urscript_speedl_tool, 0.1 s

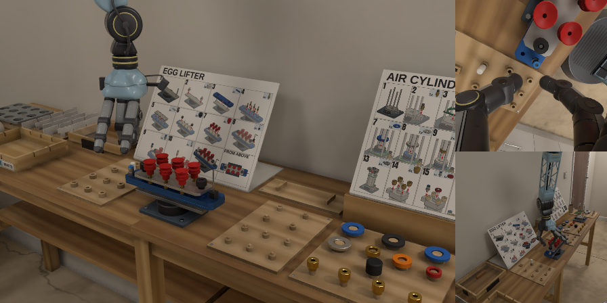R -246 436 1209, -1 100 -7, -13 -7 -99, 23, tips 0 -24 176, 30 125 157, 0 22 178, -30 125 157. Base. Camera 1381, 0 36 93, 100 1 0

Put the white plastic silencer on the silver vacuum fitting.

speedl(in_tool([-0.009, -0.029, -0.002, 0.00, 0.05, -0.64]), a=5)
rq_move(216)
set_thumb([0.000, 0.000, 0.000])
set_index([0.000, 0.000, 0.000])
set_middle([0.000, 0.000, 0.000])
set_ring([0.000, 0.000, 0.000])
set_base([0.000, 0.000, 0.00])
